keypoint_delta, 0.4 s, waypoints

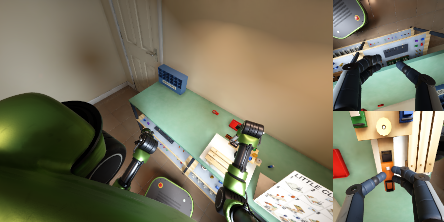R 454 704 305, -3 100 -1, -70 -3 -72, 10, tips 0 -13 142, 12 14 145, -12 14 145. L -107 734 322, 7 97 25, -47 -19 86, 32, tips 0 26 145, 12 -24 146, -12 -24 146. Base. Camera 1656, 0 79 61, 100 0 0

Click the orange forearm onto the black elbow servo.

R500509500492500492506500507t500529482i500475488m500474487 L500500500500500500500500500t500500500i500500500m500501500 B500500500
